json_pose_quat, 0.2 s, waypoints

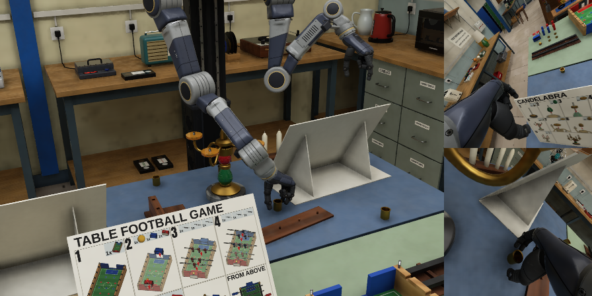R 440 21 29, 0 0 -100, -25 97 0, 47, tips 15 15 125, 24 77 126, 6 77 126, -10 40 66, -22 39 59. L 304 401 367, 1 0 -100, -88 -47 0, 43, tips 15 -7 124, 15 -87 126, 6 -44 74, -10 -40 66, -21 -39 60. Base. Camera 1670 -657 811, -86 34 -39, 38 92 -3
{"right": {"position": [0.440, 0.021, 0.029], "rotation": [0.002, 0.127, -0.992, 0.001], "gripper": 0.047, "thumb": [0.015, 0.015, 0.125], "index": [0.024, 0.077, 0.126], "middle": [0.006, 0.077, 0.126], "ring": [-0.010, 0.040, 0.066], "little": [-0.022, 0.039, 0.059]}, "left": {"position": [0.304, 0.401, 0.367], "rotation": [0.001, -0.857, 0.515, -0.002], "gripper": 0.043, "thumb": [0.015, -0.007, 0.124], "index": [0.015, -0.087, 0.126], "middle": [0.006, -0.044, 0.074], "ring": [-0.010, -0.040, 0.066], "little": [-0.021, -0.039, 0.060]}, "base": [0.000, 0.000, 0.000]}

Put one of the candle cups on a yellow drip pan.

{"right": {"position": [0.440, 0.021, 0.027], "rotation": [0.001, 0.127, -0.992, 0.001], "gripper": 0.043, "thumb": [0.015, 0.019, 0.124], "index": [0.024, 0.074, 0.125], "middle": [0.006, 0.075, 0.125], "ring": [-0.010, 0.040, 0.065], "little": [-0.021, 0.039, 0.059]}, "left": {"position": [0.302, 0.401, 0.367], "rotation": [0.000, -0.858, 0.513, -0.005], "gripper": 0.044}, "base": [0.000, 0.000, -0.001]}
